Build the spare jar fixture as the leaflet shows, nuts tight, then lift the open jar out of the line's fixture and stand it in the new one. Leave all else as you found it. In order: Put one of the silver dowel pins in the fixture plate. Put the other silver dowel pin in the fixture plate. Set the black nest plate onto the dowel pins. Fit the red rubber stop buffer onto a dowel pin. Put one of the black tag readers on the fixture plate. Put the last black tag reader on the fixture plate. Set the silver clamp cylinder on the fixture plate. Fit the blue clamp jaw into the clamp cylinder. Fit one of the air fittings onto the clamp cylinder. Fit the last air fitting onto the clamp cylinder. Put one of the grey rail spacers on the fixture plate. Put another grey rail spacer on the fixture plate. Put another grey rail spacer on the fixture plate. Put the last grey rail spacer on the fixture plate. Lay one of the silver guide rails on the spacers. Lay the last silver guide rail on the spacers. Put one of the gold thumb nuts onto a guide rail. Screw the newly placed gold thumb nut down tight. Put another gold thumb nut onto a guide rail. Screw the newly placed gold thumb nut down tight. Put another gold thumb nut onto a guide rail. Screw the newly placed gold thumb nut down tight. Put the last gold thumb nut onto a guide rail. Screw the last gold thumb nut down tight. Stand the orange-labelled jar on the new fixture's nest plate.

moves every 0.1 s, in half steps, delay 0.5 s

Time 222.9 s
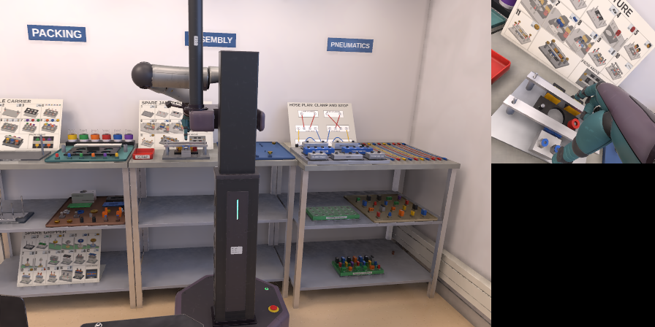C515 R426593725497600501486498599071t515489623i516605624m506545578r490540566l478539559e404515619

R514498504t500508501i499492502
R529498509t500516501i500481502
R559498521t500515501
R590500534t500512500i500488500
R620500547500500498500t500513500i500489500
R641500554t500509500i500493500e492564640
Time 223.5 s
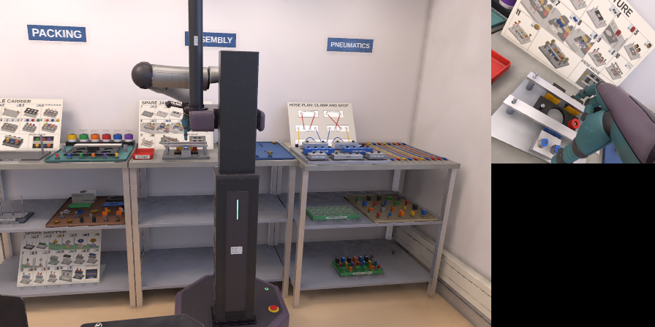C515 R426593725497600501486498599071t515488623i515605624m506544574r490540566l478539559e404515620

R655498558498498498500t500506500i500495500r500500499e501566664
R661500559i500496500r500499500e517568681
R661508559498498498500t500503500i500496500r500499500e538566688
R657520557t500503500r500500501e553562682
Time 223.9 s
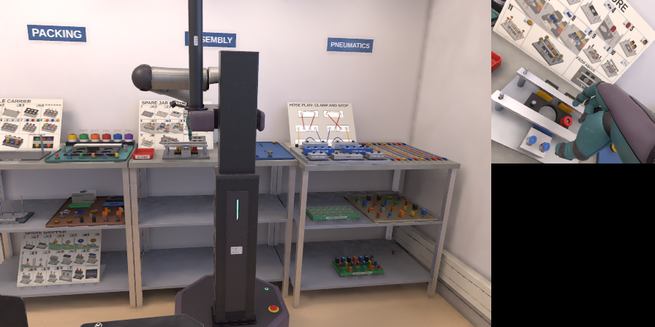C515 R435593728497600501486498599043t515506624i515585625m506544574r490540566l478539559e402521630

R638540550t500501500e561564655
R613554540500500498500t500507499i500492499m500500499r500501499e562558621
R575558524t500502500i500499500m501500500r500500499e544532580
R543550513t500506499i500495499r500500499l501500500e527502551
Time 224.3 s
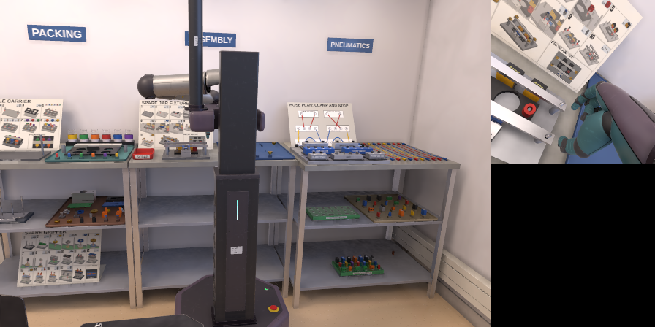C515 R459593738498600500485499599031t515514624i515577626m506544574r490540566l478539559e403531657

R520534503t500499500i500504500m500500501r500500501e512488528
hold
hold
hold
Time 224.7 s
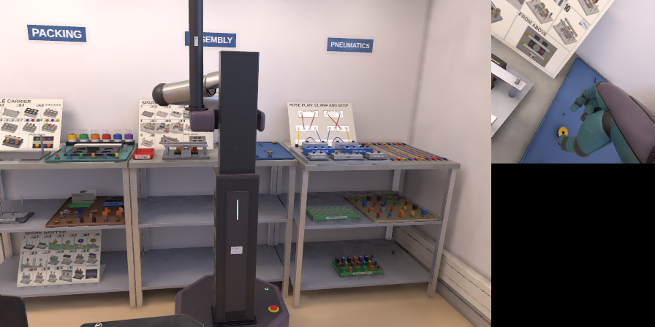C515 R480600746499600500485500599024t515519624i515572625m506543573r490540566l478539559e412540679

hold
R502504498
R502512498
R502526498
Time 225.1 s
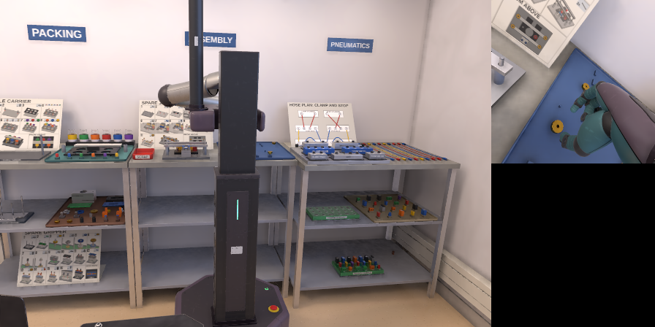C515 R483605747500600500485500599025t515519624i515575625m506543574r490540566l479539559e414539682

R502540498
R502548498
R500550498e507512505
R500542498e506498511
R500532498e506488515
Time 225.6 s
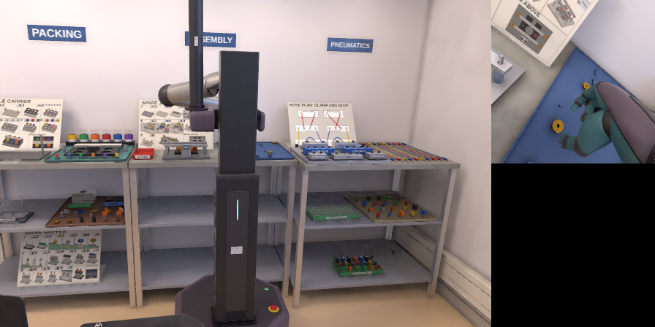C515 R483606747500600500485500599025t515519624i515576625m506543574r490540566l479539559e414539682

Re504488511
hold
hold
R502500498t500504500i500496500
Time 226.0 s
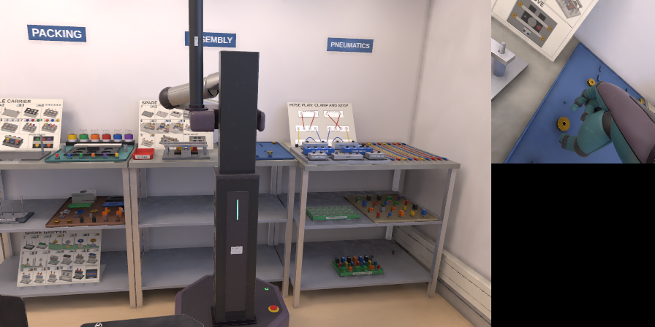C515 R483614747500600500485500599025t515519624i515576625m506543574r490540566l479539559e415542683

hold
R502500498t500504500
Rt500503500i500496500
Rt500503500
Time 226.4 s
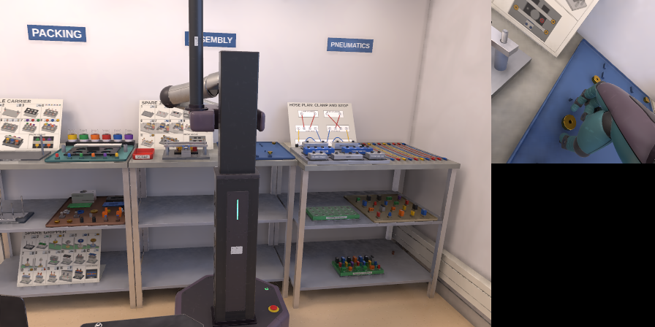C515 R483617747500600500485500599025t515519624i515576625m506543574r490540566l479539559e415540684

Rt500503500i500496500
Rt500503500i500496500
Rt500503500
Rt500503500i500496500
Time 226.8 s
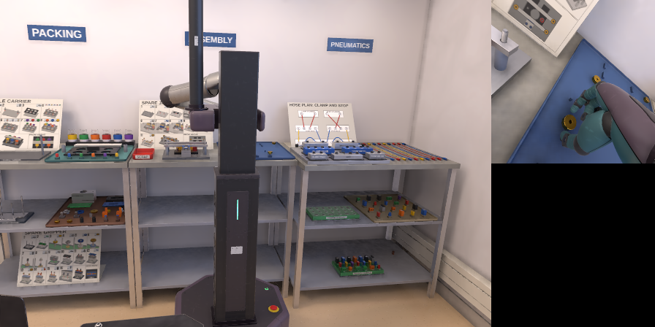C515 R483617747500600500485500599019t515523624i516572625m506543574r490540566l479539559e415540684

Rt500498500i500496500
Ri499498500
Rt500504499i500497499m500500499r500500499
Rt501510498i501493498m500500497r500500497l500500498
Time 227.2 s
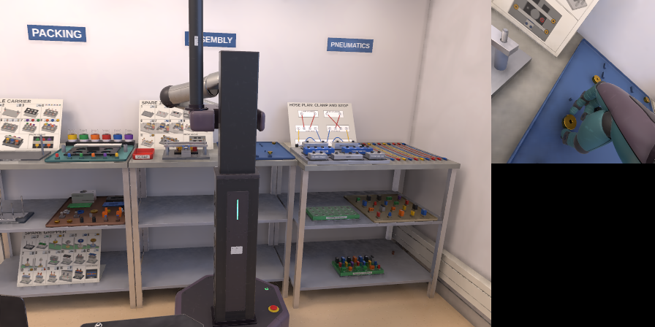C515 R483617747500600500485500599014t515526624i516567625m506543574r490540566l479539559e415540684

Rt500506499i500496499
Ri500495499m500500497r500500497l500500497
R502500498t500505499m500500497r500500497
Ri501494498m500500497r500500497l500500498
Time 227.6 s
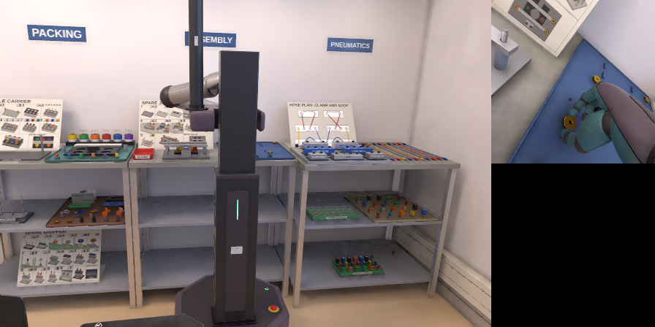C515 R483617747500600500485500599013t515526624i515565625m506543574r490540566l479539559e415540684

Rt500506499m500500497r500500497l500501498
Rt500507499m500500497l501501498
Ri501494499m500500497r500501498l501501498
Rm500500497r500501498l500501498
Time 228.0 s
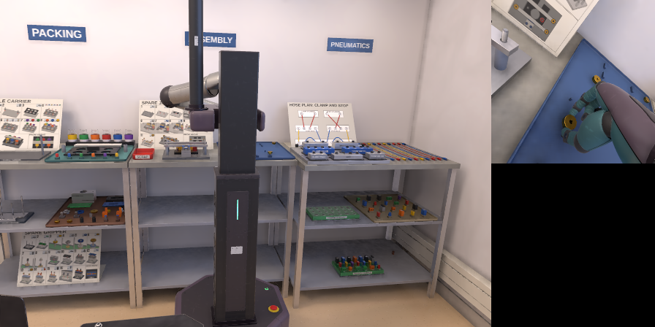C515 R483617747500600500485500599011t515527624i515564625m506544570r490540562l479539556e415540684

Ri501493498m500501498
Rt500507498m500501498r500501498
Ri501492498l500500499
Rt500508498
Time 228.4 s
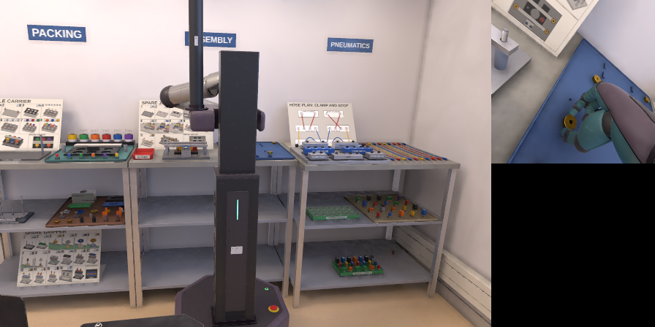C515 R483617747500600500485500599011t515528624i515564625m506544566r490540559l479540554e415540684

R502496498m500500499r499501499
R502484498i501492498l500501499
R502464498t500509498
R498430500i501491497r500501499
R488398498t501509498
R452384495e462418456
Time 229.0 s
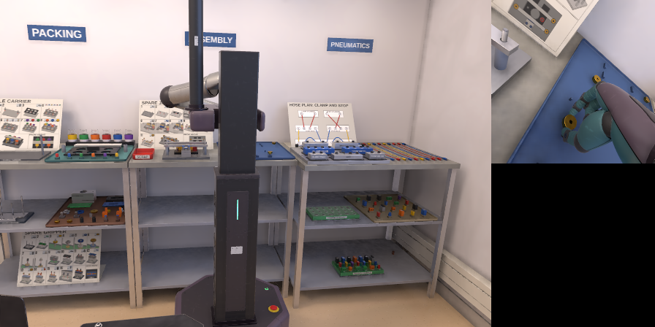C515 R483617747500600500485500599011t515528624i516564625m506545564r490542557l478541552e415540684

R411388488t501510498e449412413
R369418484i501491498
R343450480t501511497i502490497
R329476478
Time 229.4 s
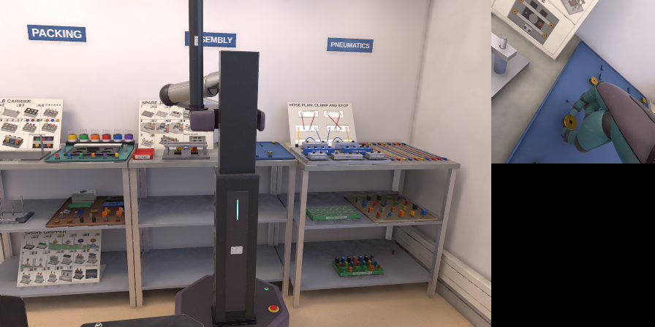C515 R483610747500600500485500599011t515528624i515564625m506545563r490543556l478542551e414534684

R323490477i502489497e473440350
R319496478500498500500t501511497e483444360
R319498478i501488497e496444382
R319498478e503440401
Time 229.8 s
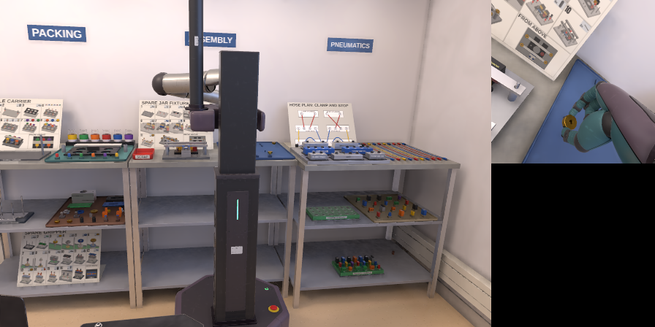C515 R468595746500600500485500599011t515528624i515564625m506545563r490543556l478542551e405521667

R321498478e508436420
R331496480e511444443
R347498480e510458461
R383502486
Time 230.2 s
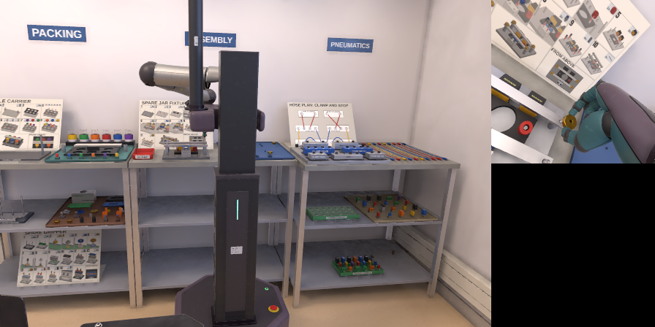C515 R440593742500600499485500599011t515529624i516564625m506545563r490543556l478542551e401511645

R419506489
R457506493
hold
hold
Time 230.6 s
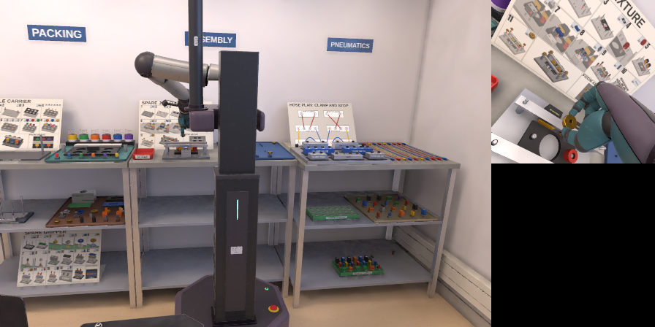C515 R412593739500600499484501599011t515529624i515564625m507545563r490543556l478542551e403502635

hold
hold
hold
hold
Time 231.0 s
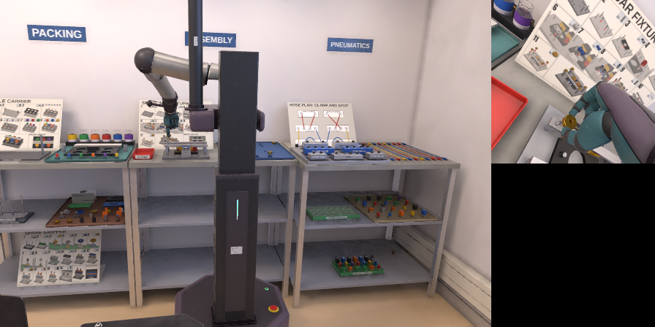C515 R399594738500600500484500599011t515529624i515564625m507545563r490543556l478542551e403501633

hold
R504498499
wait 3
R502500500
R502504500
R502508500
R502510498
R502512498
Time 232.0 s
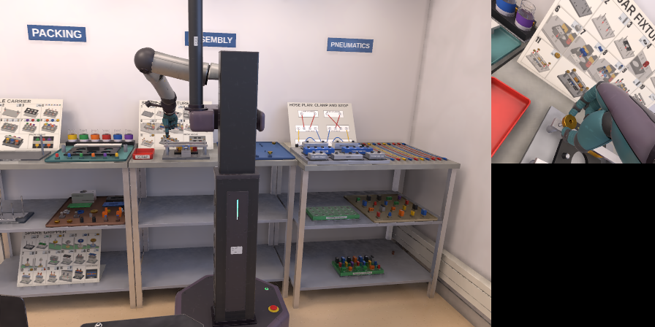C515 R399594738500600500484500599011t515529624i515564625m507545563r490543556l478542551e403501633

R502512498
R502512498
R502510498
R502510498
R504510499
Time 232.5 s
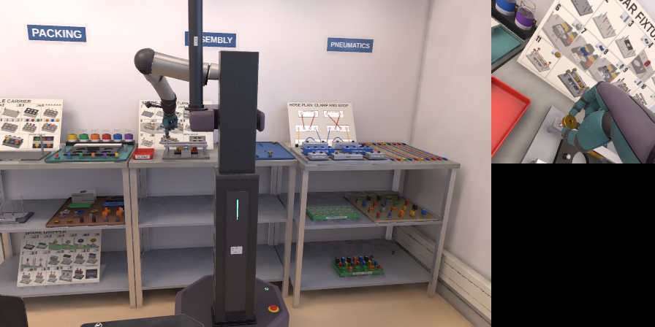C515 R399596738500600500484500599011t515529624i515564625m507545563r490543556l478542551e403502634

R504510499
hold
Rt499512497
Rt499510498i502489497
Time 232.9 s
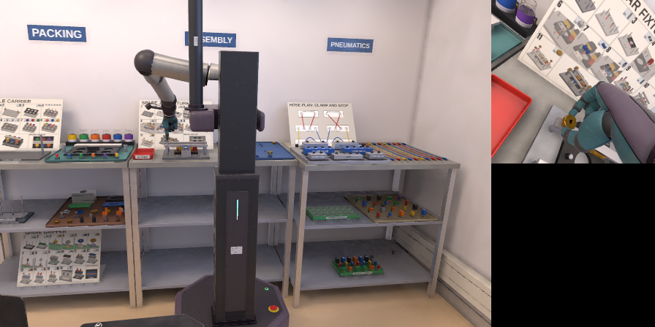C515 R399598738500600500484500599011t516529624i515564625m507545563r490543556l478542551e403503634

Rt498506498i501493498
Rt498505499i501495499m500500501r500500501l501499501
Rt498507498i501493498
Rt499504499i500496499
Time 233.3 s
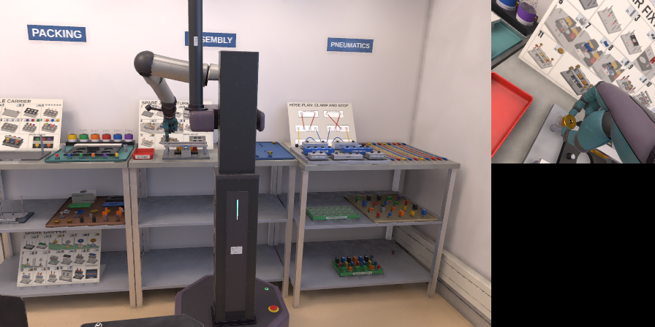C515 R399599738500600500484500599011t516528624i515564625m507545563r490543556l478542551e402504634

R502498498t501500500i500499500m500500499r500500499l500501499
Rt500498500i500502500
Rt500496500i500504500
R502498498
Ri500503500m500500501r500500501l500499501
Ri500502500m500499506r500500503l500500503
Rt499499500m500498507r500499504l500499503
Rm500499507r500498507l501498506
R502500498m500500506r500499504l500498503
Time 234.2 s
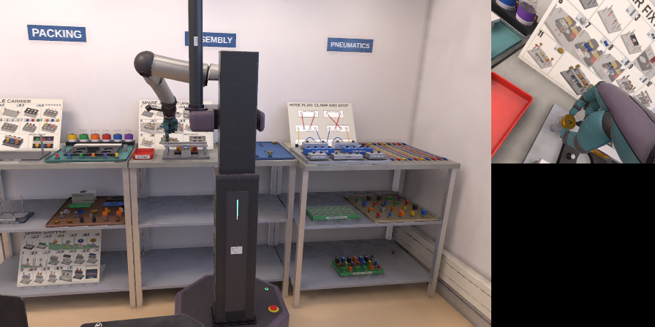C515 R399599738500600500484500599017t516524624i515568625m507545562r490543556l478542551e402504635

R510502512m500501504r500501503
R527504535m500500502r500500502l500500502e495518530
R524504540m500501501
R501502520
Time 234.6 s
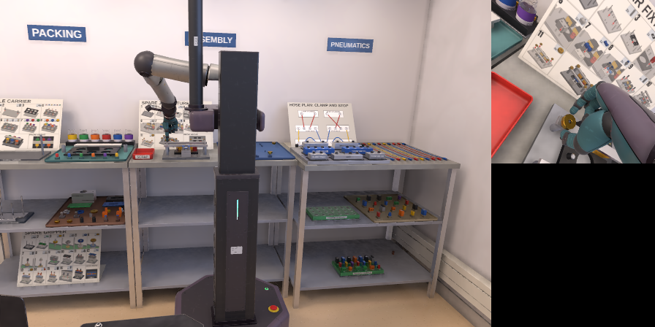C515 R399599738500600500484500599018t515523624i515570625m507543569r490541561l478541555e402504634

R468500499t501503500r500499501l501500501
R444500493t502506500r500499501
R445500473t504508500
R469500441t509511500r500500501l500499501e506488446
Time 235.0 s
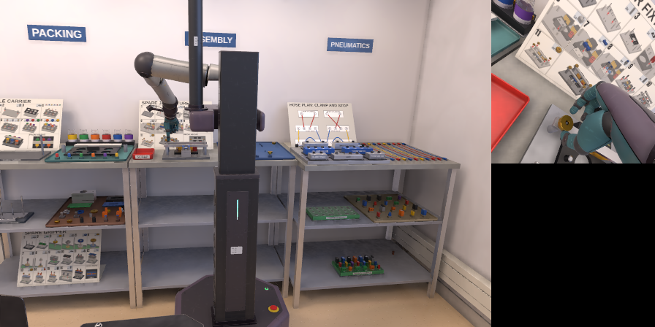C515 R401600742500600500484500599021t515520624i515570625m507543573r490541564l478540558e402506638

R504498434t508514499e507486438
R537498455t502503499e504496460
R557498487t499498500
R569500501
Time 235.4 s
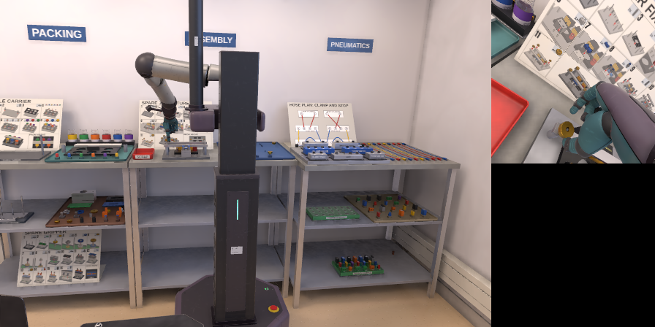C515 R396600741500600499484501599027t510515625i515570625m507544574r490540565l479540559e402505638

R565500522
R536500554t499499500i499490499
R494498564
R467500542i500499500e498500540
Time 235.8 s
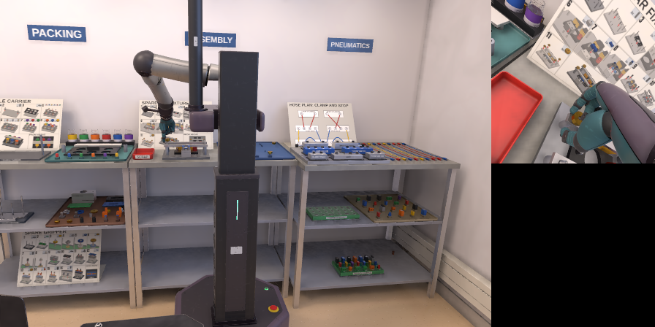C515 R397600734499600500484500599018t517526624i516574626m507544574r490540566l478539560e403504631

R450500510i500501500e501496508
R438498496e501498494
R443496475t505502500
R467496440t511506500
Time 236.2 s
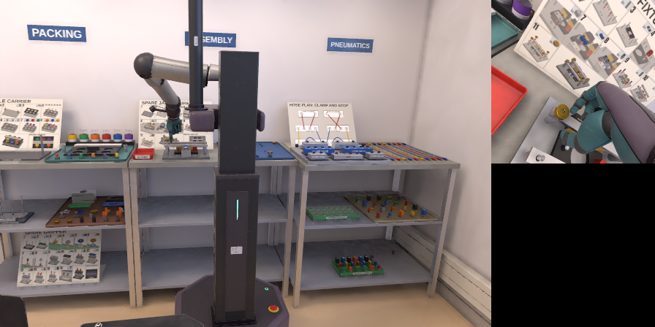C515 R404600740500600500484500599018t515524624i515569625m507544574r490540566l478539560e402506637

R504498434t510511500e507484440
R537498455t503504500e504494460
R557498487t499500500
R569500501t498499500
